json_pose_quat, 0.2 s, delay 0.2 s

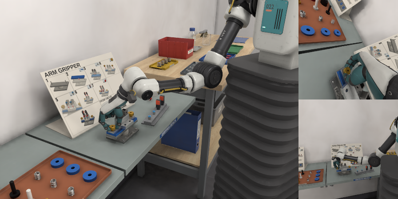R 578 -278 73, -8 -7 -99, 90 -44 -4, 16, tips 15 32 123, 24 63 124, 5 63 124, -10 40 63, -21 40 56. Base. Camera 914 570 591, -47 -78 -41, -86 52 -1
{"arm": {"position": [0.578, -0.278, 0.073], "rotation": [0.009, 0.846, 0.531, -0.050], "gripper": 0.016, "thumb": [0.015, 0.032, 0.123], "index": [0.024, 0.063, 0.124], "middle": [0.005, 0.063, 0.124], "ring": [-0.010, 0.040, 0.063], "little": [-0.021, 0.040, 0.056]}, "base": [0.000, 0.000, 0.000]}

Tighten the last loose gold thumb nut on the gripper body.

{"arm": {"position": [0.579, -0.278, 0.074], "rotation": [0.028, 0.968, 0.246, -0.046], "gripper": 0.000, "thumb": [0.019, 0.063, 0.110], "index": [0.021, 0.047, 0.119], "middle": [0.005, 0.048, 0.118], "ring": [-0.010, 0.040, 0.058], "little": [-0.021, 0.041, 0.053]}}
